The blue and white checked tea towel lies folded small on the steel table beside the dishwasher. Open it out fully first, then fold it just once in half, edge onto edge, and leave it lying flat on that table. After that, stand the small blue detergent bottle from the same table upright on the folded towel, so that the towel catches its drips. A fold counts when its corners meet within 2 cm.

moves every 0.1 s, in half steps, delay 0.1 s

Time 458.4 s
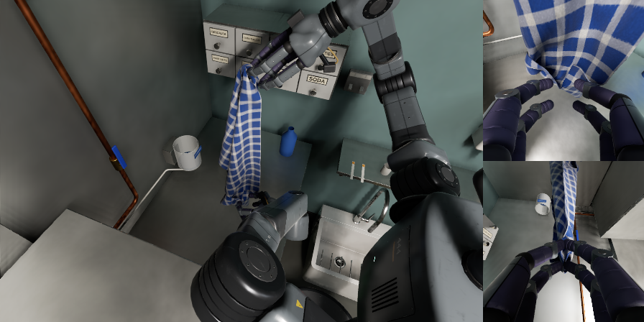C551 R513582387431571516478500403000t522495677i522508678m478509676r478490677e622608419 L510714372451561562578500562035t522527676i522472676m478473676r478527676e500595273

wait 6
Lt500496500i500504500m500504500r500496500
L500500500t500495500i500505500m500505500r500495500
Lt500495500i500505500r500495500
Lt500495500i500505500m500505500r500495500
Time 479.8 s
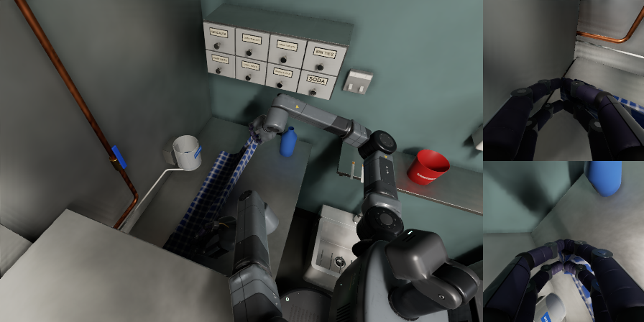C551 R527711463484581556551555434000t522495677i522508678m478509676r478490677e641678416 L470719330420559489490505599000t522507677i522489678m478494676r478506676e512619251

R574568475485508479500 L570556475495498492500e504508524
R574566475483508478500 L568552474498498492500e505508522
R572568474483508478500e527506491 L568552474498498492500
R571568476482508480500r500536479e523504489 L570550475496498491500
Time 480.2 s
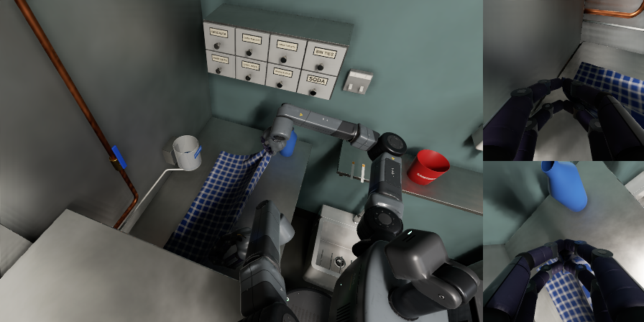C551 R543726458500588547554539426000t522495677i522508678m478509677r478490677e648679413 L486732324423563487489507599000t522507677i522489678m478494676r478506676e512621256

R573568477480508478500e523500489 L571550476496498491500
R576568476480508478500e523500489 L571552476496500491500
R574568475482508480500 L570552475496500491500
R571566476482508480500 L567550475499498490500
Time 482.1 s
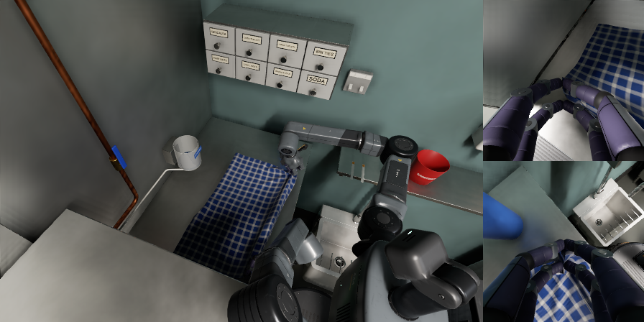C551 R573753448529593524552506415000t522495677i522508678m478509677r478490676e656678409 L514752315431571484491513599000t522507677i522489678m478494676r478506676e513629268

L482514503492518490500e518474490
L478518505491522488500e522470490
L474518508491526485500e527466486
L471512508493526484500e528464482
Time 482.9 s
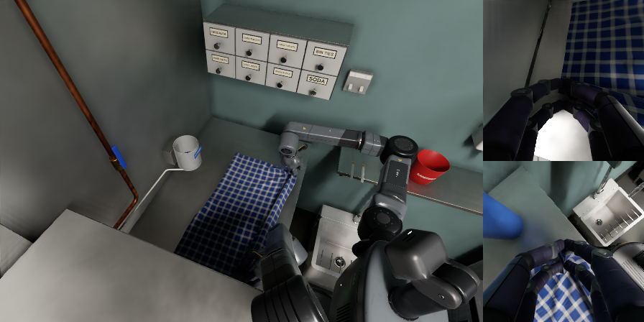C551 R572753448529593524552506415000t522495677i522508678m478509677r478490676e656678409 L505758319441580497525522594000t523507677i522489677m478494676r478506676e523617264

hold
hold
hold
hold
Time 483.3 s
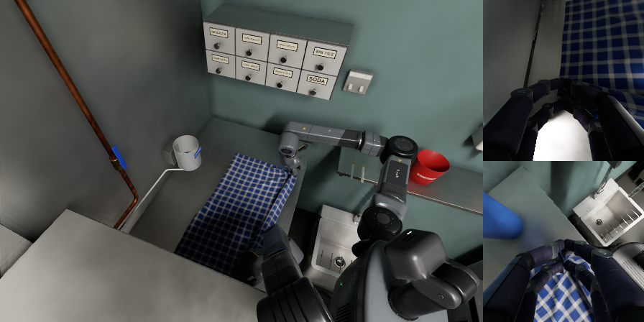C551 R572753448529593524552506415000t522495677i522508678m478509677r478490676e656678409 L504758319443582499529522593000t523507677i522489677m478494676r478506676e524616263

R494502501
R487504506498500499500
R478508510
R471514513497500498500
R470520514497500498500
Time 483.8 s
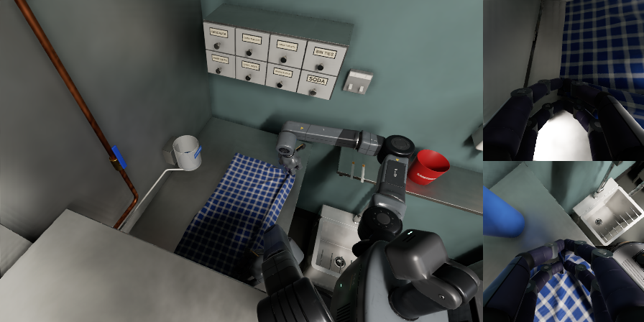C551 R569754450530593522552504414000t522495677i522508678m478509677r478490676e651679412 L504758319443582499529522593000t523507677i522489677m478494676r478506676e524616263

R473524514497500501500
R482520510497500501500
R490514505
hold
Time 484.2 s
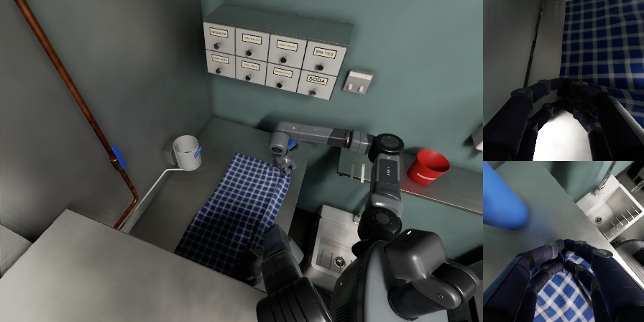C551 R564758452530593520552501414000t522495677i522508678m478509677r478490676e646680414 L504758319443582499529522593000t523507677i522489677m478494676r478506676e524616263

hold
hold
hold
Lt499476486i500535480m500530482r500470482
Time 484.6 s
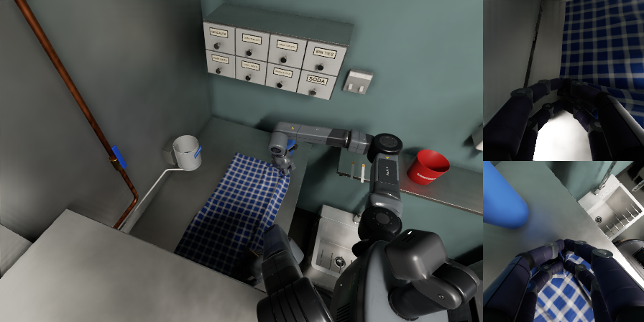C551 R563759452530593520552501414000t522495677i522508678m478509677r478490676e645680414 L504758319443582499529522593000t523507677i522489677m478494676r478506676e524616263

Lt499494494i500515491m500510493r500490493
Lt500515498i500490497m500486499r500514499
R500500500 Lt500520499i500481499m500477500r500523500
Lt500522501i500477501
Lt500511500i500486501
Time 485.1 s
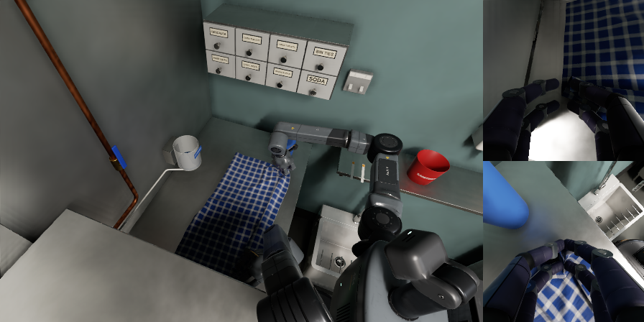C551 R563759452530593520552502414000t522495677i522508678m478509677r478490676e645680414 L504758319443582499529522593026t522524676i522478675m478479675r478521675e524616263

Lt500503500i500496500
hold
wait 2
L501498498501498498500
L504494498506488499500e506494499
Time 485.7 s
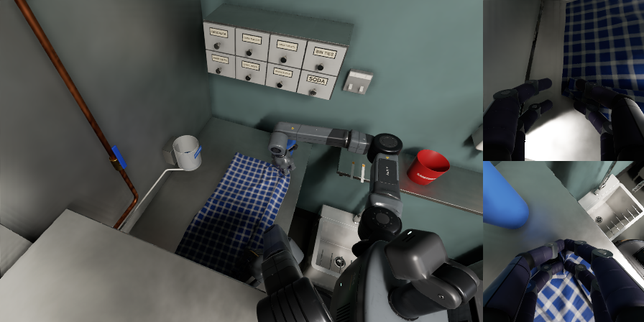C551 R563759452530593520552502414000t522495677i522508678m478509677r478490676e645680414 L504758319443582499529522593040t522530676i522470676m478471676r478530676e524616263

L508486495511474497500e518486497
L513478494518460494500e526478492
L518474494521450492500e530476490
L517476499521452492500e530478490
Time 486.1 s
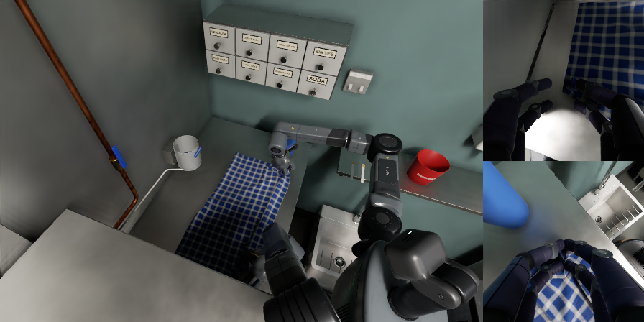C551 R563759452530593520552501414000t522495677i522508678m478509677r478490676e645680414 L506754318446584494506511599040t522530676i522470676m478471676r478530676e529611261

L513480501518460494500e524484491
L509486501509476496500e513490494
L504494500504490498500
hold
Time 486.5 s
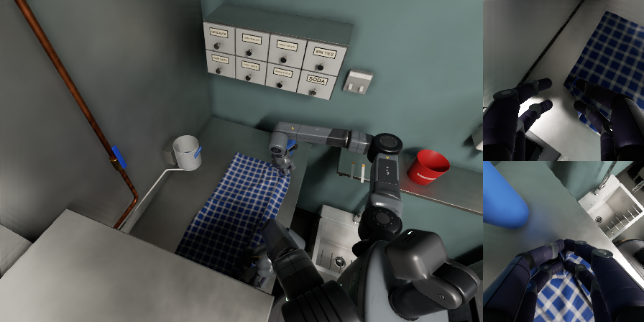C551 R563759452530593520552501414000t522495677i522508678m478509677r478490676e645680414 L509750318451587491482500598040t522530676i522470676m478471676r478530676e533609260

hold
L495514516495510504500e487518518
L490528531493518507500e475534536
L491534534496516507500e471538536
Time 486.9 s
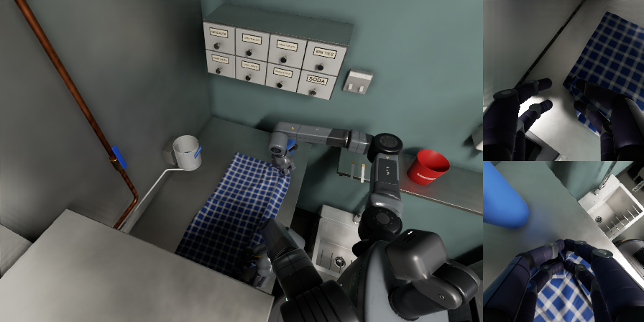C551 R564759452530593520552502414000t522495677i522508678m478509677r478490676e645680414 L508753320449586491486502599040t522530676i522470676m478470676r478530676e530613264

L494534525497512505500e468536529
L496532510e465536518
L498528499e466532510
L501518487496500502500e474522505
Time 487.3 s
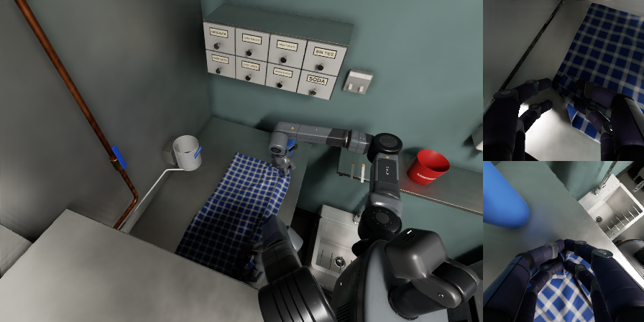C551 R563759453530593520552501414000t522495677i522508678m478509677r478490676e645680414 L507759325446584493493504600040t522530676i522470676m478470676r478530676e524619268

L504506479492500505500e483514504
L506502471490498505500e483516501
L508502465487498506500e478520498
L505502461484498507500e473524498
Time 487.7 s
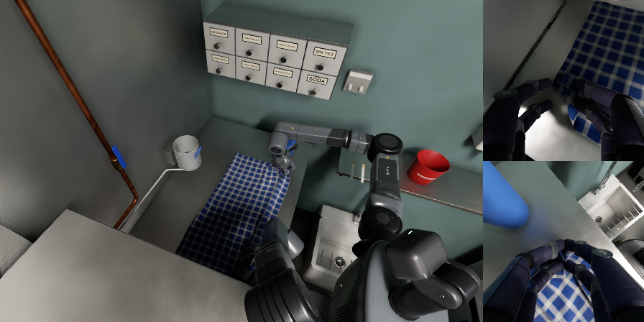C551 R564759452530593520552501414000t522495677i522508678m478509677r478490676e645680414 L508761321444582489492508599040t522530676i522470676m478470676r478531676e519623268

L503502462484496507500r500497500e472526499
L503502462484496507500r500496500e476524501
L504500463484496507500e490516508
L509494463484498507500r500495500
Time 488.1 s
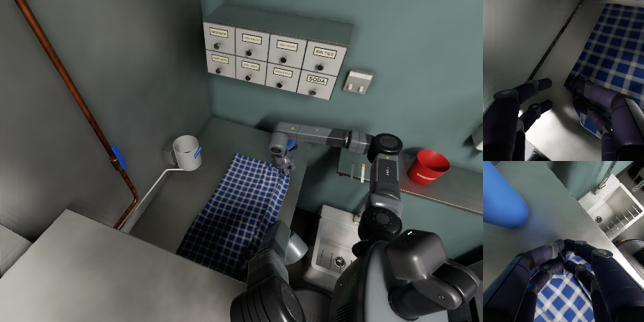C551 R563759452530593520552501414000t522495677i522508678m478509677r478491676e645680414 L509760312440578479489518598040t522530676i522470676m478470676r478532676e513628267

L511486467486498508500r500494500
L512472477491498506500r500499500
L514468485496500507500r500501500
L510478492r500502500
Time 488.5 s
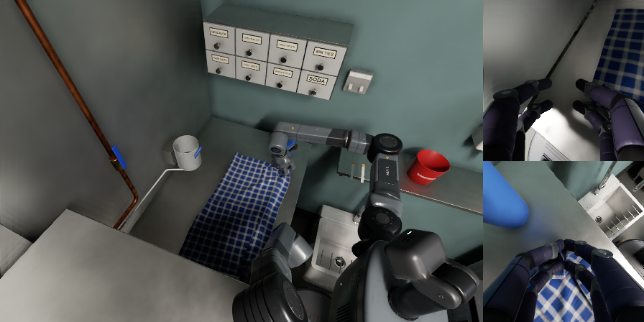C551 R563759453530593520552501414000t522495677i522508678m478509677r478490676e645680414 L511756306437573473487525596040t522530676i522470676m478470676r478528676e516626267

hold
L500500500498498499500
hold
hold
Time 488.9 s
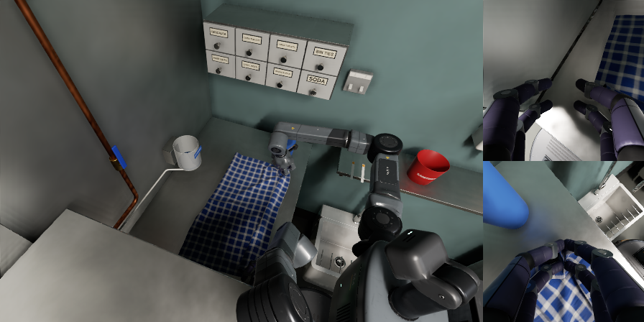C551 R563759452530593520552502414000t522495677i522508678m478509677r478490676e645680414 L512754306436572472486525596040t522530676i522470676m478470676r478529676e516625267

L500500500
L503500514507498497500
L508502547515492491500e502498501
L515502587527488484500e507496504
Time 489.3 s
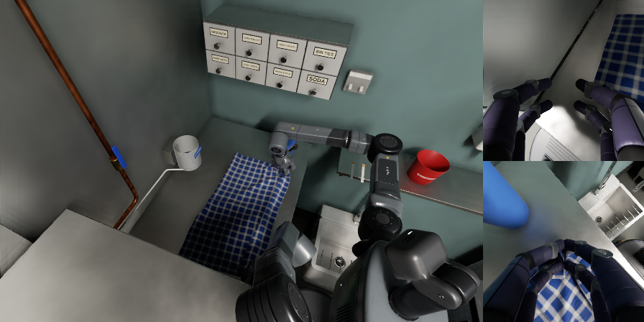C551 R564759452530593520552502414000t522495677i522508678m478509677r478490676e645680414 L513754308438574473485522596040t522530676i522470676m478470676r478529676e516625267

L516498611534486479500e503496502
L515490605534486479500e501498498
L511490573525492487500e499498497
L503494533511498493500e499498497
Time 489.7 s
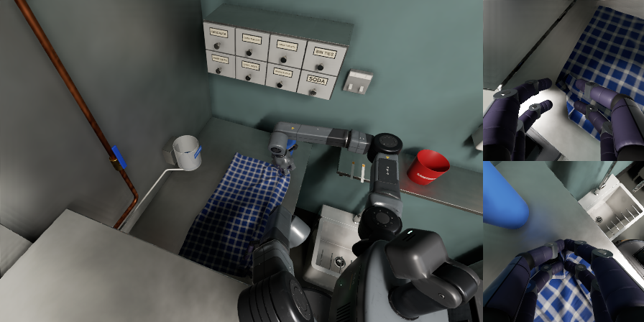C551 R563760453530593520552501414000t522495677i522508678m478509677r478490676e645680414 L516753331451586486477503597040t522530676i522470676m478470676r478529676e517625268

L500498507504500498500e500498496
hold
hold
L494502501501500498500t500497500i500503500m500503500r500497500
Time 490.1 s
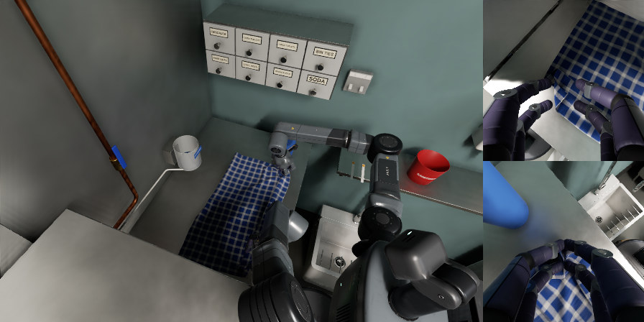C551 R563759452530593520552502414000t522495677i522508678m478509677r478490676e645680414 L517753333453587488476500597040t522530676i522470676m478470676r478529676e517625268

L489506503502502497500t500489500i500511500m500511500r500488500
L486508503502502497500t500488500i500511500m500512500r500488500
L486510503500502496500t500496500i500503500m500503500r500497500
L487510506500502496500t500494498i500510497m500510497r500490497
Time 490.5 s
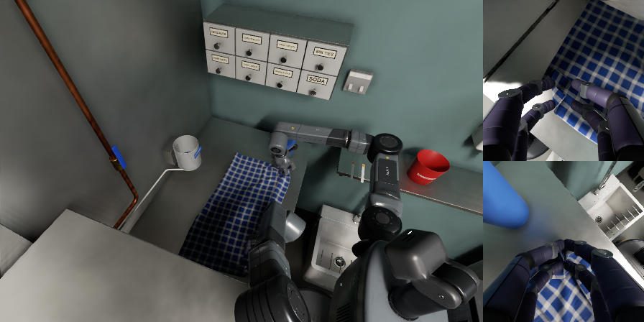C551 R563759452530593520552502414000t522495677i522508678m478509677r478490676e645680414 L514755334455589490477500597020t522519676i522479676m478480676r478519676e515626267

L487510506502504497500t500497500i500503500m500503500r500497500
L488510504t500495499i500507498m500508498r500492498
L491510504501502498500t500487495i500517493m500518493r500482492
L493510503t500499500i500502500m500502500r500497500
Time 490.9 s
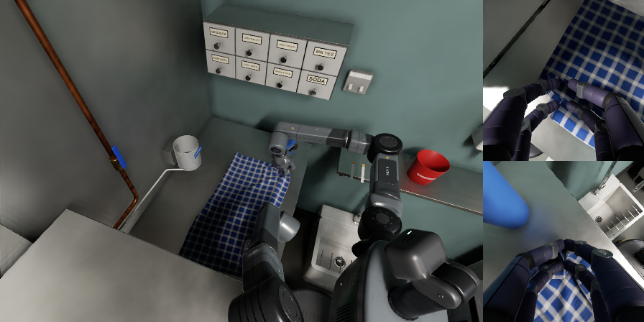C551 R563759452530593520552502414000t522495677i522508678m478509677r478490676e645680414 L512757335456590491479500598012t522516675i522484675m478485675r478515675e513628266

L493512503t500495498i500508497m500508497r500492497
L494514501t500507503i500492504m500492503r500508503
L497514501m500493503r500508503
L498514499
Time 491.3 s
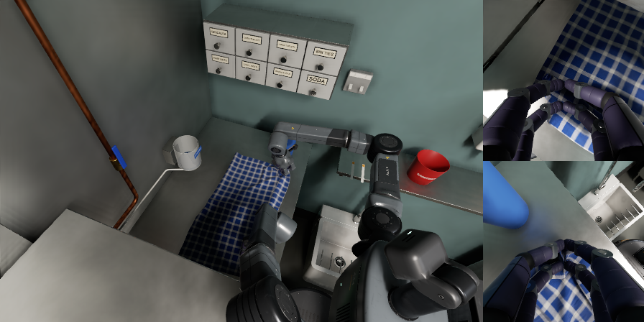C551 R563759452530593520552502414000t522495677i522508678m478509677r478490676e645680414 L510760336457590492480499598004t522513674i522489673m478489674r478510674e512630267

L498514499
L500510500
hold
hold
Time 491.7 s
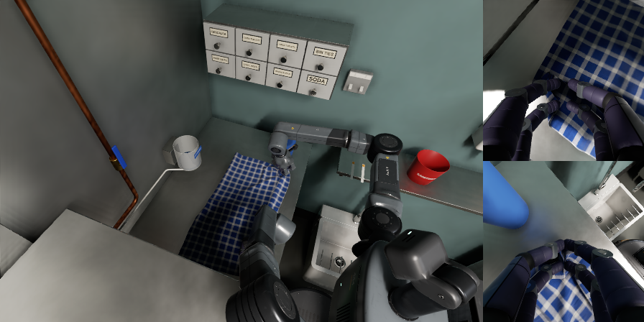C551 R563759452530593520552502414000t522495677i522508678m478509677r478490676e645680414 L510762336457590492480499598012t522516676i522485675m478485676r478515676e512631268

L501502498t500504500i500495500m500494500r500506500
L502502497t500513500i500486500m500484500r500516500
L503502495t500520501i500479501m500472500r500528500
Lt500524501i500474501m500462499r500537499
L502502497t500520500i500479500m500463497r500537497
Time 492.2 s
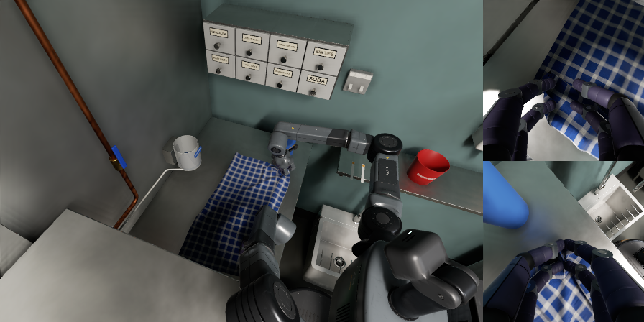C551 R563759452530593520552501414000t522495677i522508678m478509677r478490676e645680414 L510762336457590492480499598037t522529676i522473676m478473675r478528675e512631268

L503502495m500470497r500529497
L503500495r500516498
L502498497m500504502r500494502
L504500498m500515503r500486503
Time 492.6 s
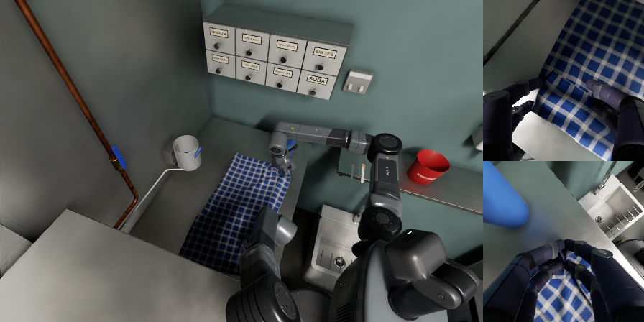C551 R563759452530593520552501414000t522495677i522508678m478509677r478490676e645680414 L511762335457590492480499598077t522549676i522452676m478435673r478564673e512630268

L505500496m500516503r500486503
Lr500491501
L502500497m500506501r500494501
L503502495r500495500
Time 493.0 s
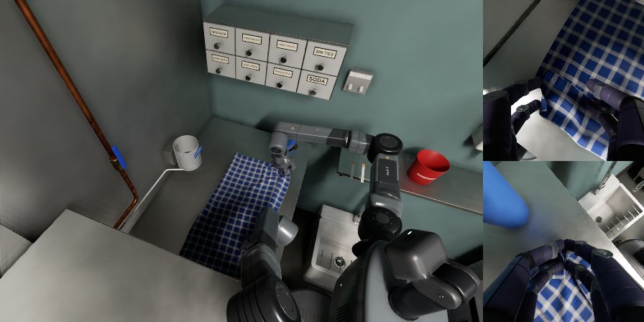C551 R563759452530593520552502414000t522495677i522508678m478509677r478490676e645680414 L512762334457590492480499598078t522549676i522452676m478449676r478551676e512630268

L503502495m500503500
L505502496r500497500
L505502496
L503502495
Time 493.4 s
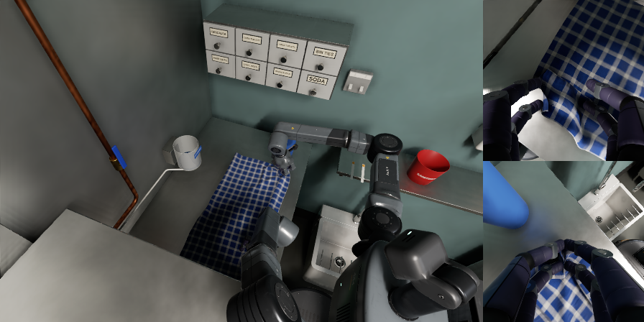C551 R563759452530593520552502414000t522495677i522508678m478509677r478490676e645680414 L513762334457590492480499598078t522549676i522452676m478453676r478548676e512630268

L503502495
Lm500499500
L502502497m500498500r500499500
L505502496
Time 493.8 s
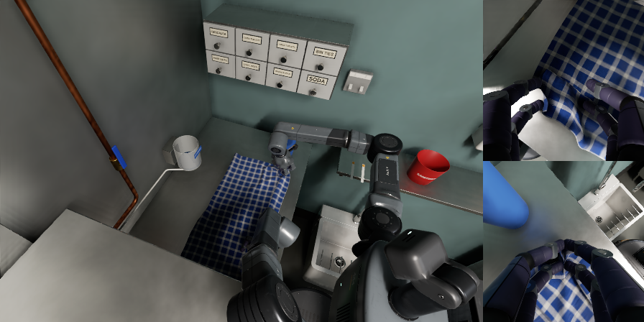C551 R563759452530593520552502414000t522495677i522508678m478509677r478490676e645680414 L513762333457590492480499598078t522549676i522452676m478454676r478548676e512629267

L505502496
L503502495m500498500
L503500495m500497500r500500501
L505488496r500500501
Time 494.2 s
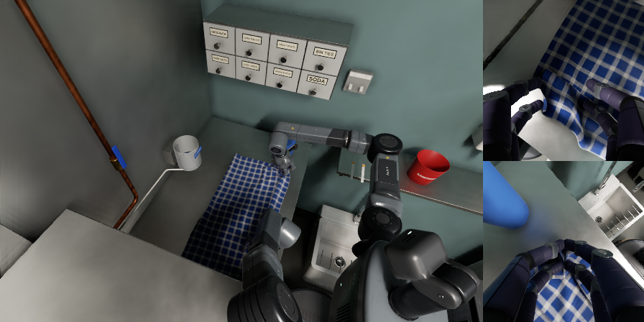C551 R563759452530593520552502414000t522495677i522508678m478509677r478490676e645680414 L514762332457590492480499598078t522549676i522452676m478453676r478548676e512629267

L505474496m500499500r500499500
L504466498r500500499
L502466497m500501500
L501480498r500501500
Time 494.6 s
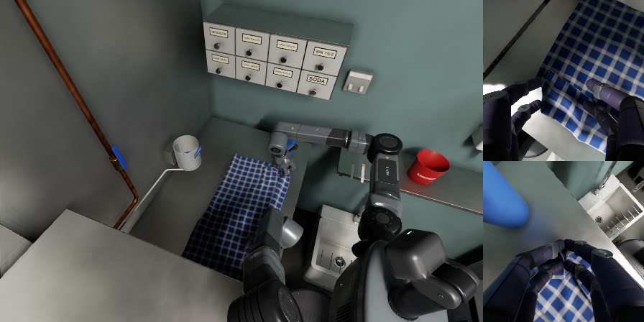C551 R563759452530593520552501414000t522495677i522508678m478509677r478490676e645680414 L515757332457590492480499598078t522549676i522452676m478451676r478547676e513627265

Lr500501500
hold
hold
hold
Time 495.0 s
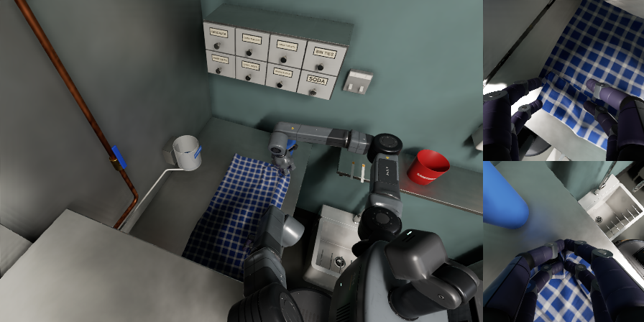C551 R563759452530593520552501414000t522495677i522508678m478509677r478490676e645680414 L515755331457590492480499598078t522549676i522452676m478451676r478548676e513626263

L499500497500502500500t500496500i500504500m500504500r500496500
L500502496499504502500t500488500i500512500m500512500r500488500
L502504492501506503500t500488500i500512500m500512500r500488500
L504506490500508504500t500488500i500512500m500512500r500488500
